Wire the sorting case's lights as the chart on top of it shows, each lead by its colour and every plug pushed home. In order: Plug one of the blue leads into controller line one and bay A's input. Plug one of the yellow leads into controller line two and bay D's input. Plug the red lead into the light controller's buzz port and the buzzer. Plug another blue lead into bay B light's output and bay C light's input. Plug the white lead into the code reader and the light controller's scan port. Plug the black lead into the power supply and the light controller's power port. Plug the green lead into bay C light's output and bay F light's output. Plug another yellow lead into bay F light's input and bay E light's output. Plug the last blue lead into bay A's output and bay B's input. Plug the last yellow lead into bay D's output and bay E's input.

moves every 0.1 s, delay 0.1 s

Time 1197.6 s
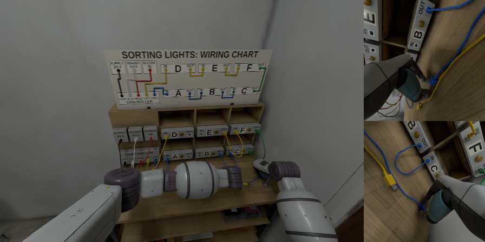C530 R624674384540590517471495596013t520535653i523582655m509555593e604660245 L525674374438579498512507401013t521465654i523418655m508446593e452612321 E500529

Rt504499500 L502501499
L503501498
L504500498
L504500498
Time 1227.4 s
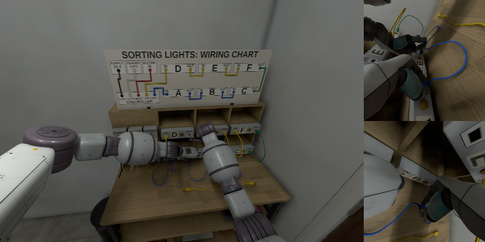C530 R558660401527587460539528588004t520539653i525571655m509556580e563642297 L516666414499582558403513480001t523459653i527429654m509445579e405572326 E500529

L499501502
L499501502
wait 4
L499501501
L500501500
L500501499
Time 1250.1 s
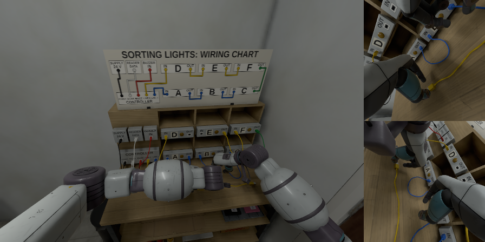C530 R560656378515593533417494555013t521534653i523582655m509554592e628640254 L512668363462593498516505401013t522466653i523418655m509446593e423608319 E500529

R520502485500512499500
R520504489500512499500
R521505493500513499500
R522505495500514499500
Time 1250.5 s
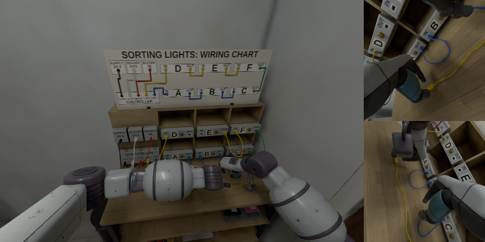C530 R569657372521593529428495569013t521534653i523582655m509554592e631642246 L512668363462593498516505401013t522466653i523418655m509446593e423608319 E500529

R523505496500514499500
R522506496500513499500
R522506496500513499500
R521506495500514499500
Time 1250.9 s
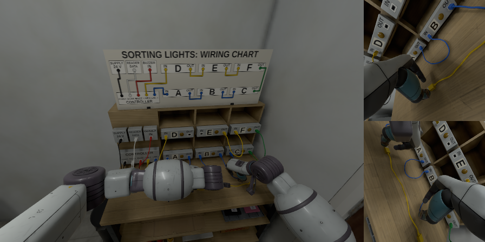C530 R579660370527593524443495582013t521534653i523582655m509554592e630644241 L512668363462593498516505401013t522466653i523418655m509446593e423608319 E500529

R521505496501514499500
R521505496500514499500
R521506497500514498500e491509493
R520506500500513498500
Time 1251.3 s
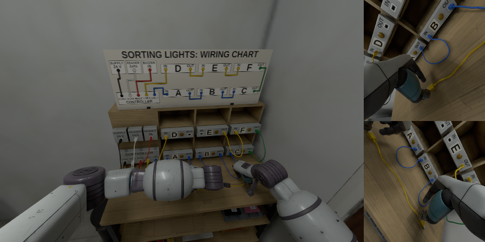C530 R589662368532593518461495592013t521534653i523582655m509554592e628647237 L512668363462593498516505401013t522466653i523418655m509446593e423608319 E500529

R517508503500513499500
R514508506501513499500
R512508506500512498500
R511507506500511498500
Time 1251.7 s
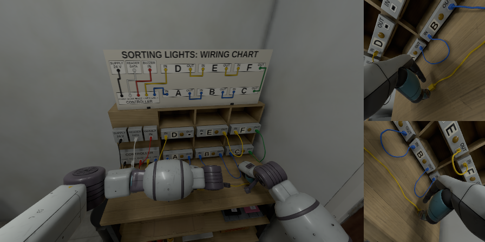C530 R596665369536592512480495598013t521534653i523582655m509554592e623650238 L512668363462593498516505401013t522466653i523418655m509446593e423608319 E500529

R510505506500509499500
R508506505500508499500
R507504504500506499500
R505504503500505499500
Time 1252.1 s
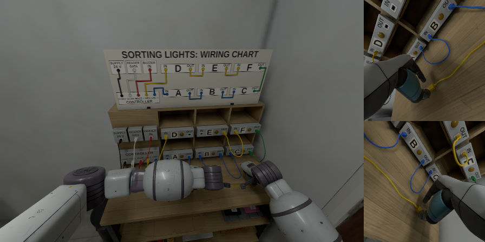C530 R600668371538592507493496600013t521534653i523582655m509554592e619652240 L512668363462593498516505401013t522466653i523418655m509446593e423608319 E500529

R503502503
R501502502501502500500
hold
hold
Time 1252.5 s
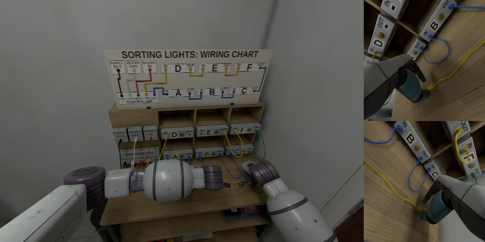C530 R601669372539592506496495600013t521534653i523582655m509554592e618653240 L512668363462593498516505401013t522466653i523418655m509446593e423608319 E500529

hold
R500502500 L500502500
R500503499500501500500 L500504501
R500504499 L501506501
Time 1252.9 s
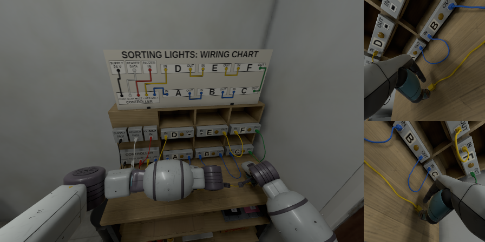C530 R601669372539592506497495600013t521534653i523582655m509554592e618653240 L512669363462593498516505401013t522466653i523418655m509446593e423609319 E500529

R501504500 L501505500
R501505500500501500500 L501505500
R501504499 L501505500501500500500
R500504499501501500500 L500506500
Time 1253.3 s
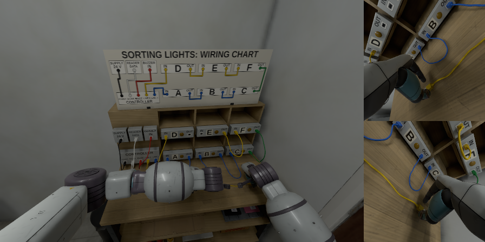C530 R601671372539592505499495600013t521534653i523582655m509554592e617654239 L512671363462593499516505401013t522466653i523418655m509446593e423610319 E500529

R501504500 L500506500
R500505500 L500505500
R500504500 L501504500
R500504500 L501504500
